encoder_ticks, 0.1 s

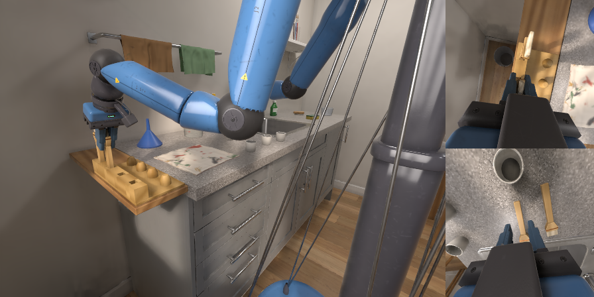R joints 14 26 75 0 -101 -105, 574 -340 980, 0 0 -100, 100 2 0, 35. L joints 25 5 108 10 -90 -22, 519 377 1027, 43 1 -90, 2 -100 0, 17. Torso joints 829. Base. Camera -110 573 1199, 64 -70 -31, -74 -68 1
2209,2342,2898,2048,902,848,35,2333,2110,3279,2163,1026,1799,17,829,0,0,2048

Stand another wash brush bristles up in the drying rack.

2209,2342,2898,2048,903,848,35,2333,2107,3270,2163,1037,1797,0,829,0,0,2048
